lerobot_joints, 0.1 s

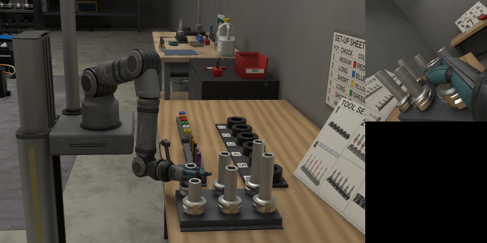R joints 50 61 -10 113 -11 -91 94, 391 -392 95, 100 -10 0, -10 -99 13, 0, tips 22 61 83, 18 64 105, 4 26 65. Torso joints 573. Base. Camera 211 -1543 616, 9 95 -30, 100 -9 2
{"j1.pos": 49.6, "j2.pos": 61.2, "j3.pos": -10.0, "j4.pos": 113.3, "j5.pos": -11.1, "j6.pos": -90.6, "j7.pos": 93.7, "grip.pos": 0, "thumb_x.pos": 21.7, "thumb_y.pos": 61.2, "thumb_z.pos": 82.9, "index_x.pos": 17.9, "index_y.pos": 64.1, "index_z.pos": 104.7, "middle_x.pos": 3.5, "middle_y.pos": 26.2, "middle_z.pos": 64.7, "t1.pos": 573.0, "forward.pos": 0.0, "left.pos": 0.0, "turn_left.pos": 0.0}

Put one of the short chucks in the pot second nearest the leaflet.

{"j1.pos": 49.4, "j2.pos": 58.9, "j3.pos": -10.0, "j4.pos": 115.0, "j5.pos": -11.1, "j6.pos": -89.5, "j7.pos": 94.0, "grip.pos": 0, "thumb_x.pos": 22.7, "thumb_y.pos": 73.3, "thumb_z.pos": 69.6, "index_x.pos": 18.9, "index_y.pos": 62.2, "index_z.pos": 104.9, "middle_x.pos": 5.5, "middle_y.pos": 25.2, "middle_z.pos": 52.7, "t1.pos": 573.2, "forward.pos": 0.0, "left.pos": 0.0, "turn_left.pos": 0.0}
